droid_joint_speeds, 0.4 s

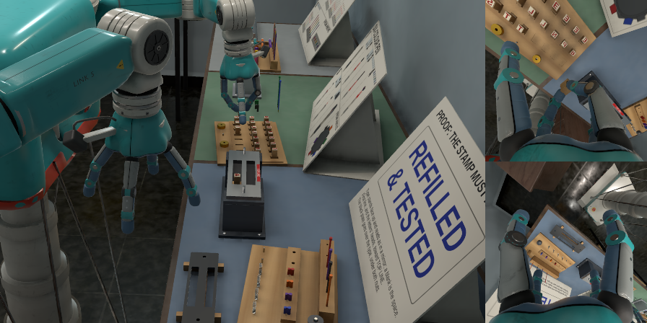R joints 78 87 -52 126 111 -99 -29, 340 -319 251, 0 0 -100, 0 100 0, 126, tips 0 -73 123, 72 0 123, 0 72 123, -72 0 123. L joints 68 60 -54 116 -96 97 75, 432 235 147, 10 0 -99, 99 13 10, 7, tips 0 10 123, 84 0 118, 0 -10 123, -81 0 120. Torso joints 457. Base. Camera 516 -965 678, -5 87 -49, 100 9 5

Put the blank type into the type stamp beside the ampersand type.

[0.00, 0.00, 0.00, 0.00, 0.00, 0.00, 0.00, 0.00, 0.000, 0.000, 0.000, 0.000, 0.000, 0.000, 0.000, 0.000, 0.000, 0.000, 0.000, 0.000, 0.24, -0.61, -0.17, -0.11, -0.28, 0.02, 0.41, 1.00, 0.000, 0.000, 0.000, -0.009, 0.000, 0.004, 0.000, 0.000, 0.000, 0.000, 0.000, 0.000, 0.000, 0.000, 0.000, 0.000]
